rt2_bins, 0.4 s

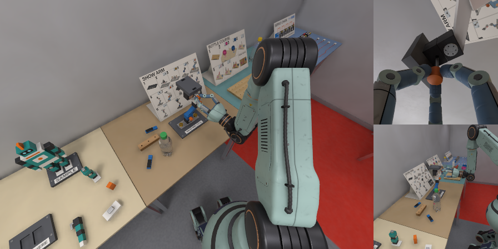R 509 -24 274, 88 45 12, -35 81 -48, 16, tips 0 -16 146, 13 8 146, -15 8 146. Base. Camera 42 188 780, 55 -18 -82, -30 -95 0

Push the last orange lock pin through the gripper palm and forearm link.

0 133 130 128 130 125 128 253 128 128 128 128 128 128 128 128 128 128 128 128
